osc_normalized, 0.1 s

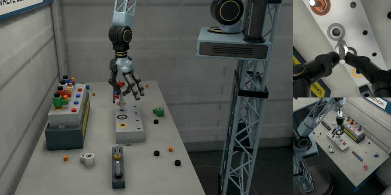R 521 237 176, 0 1 -100, -98 20 1, 7, tips 0 -16 175, 30 95 176, 0 14 177, -30 99 175. Base. Camera 123 1445 684, 20 -90 -39, -97 -23 1

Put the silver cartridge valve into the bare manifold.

[0.011, -0.042, -0.030, 0.001, 0.000, 0.096, 1.00, 0.000, 0.000, 0.000, 0.000, 0.000, 0.000, 0.000, 0.000, 0.000, 0.000, 0.000, 0.000, 0.000, 0.000, 0.000]
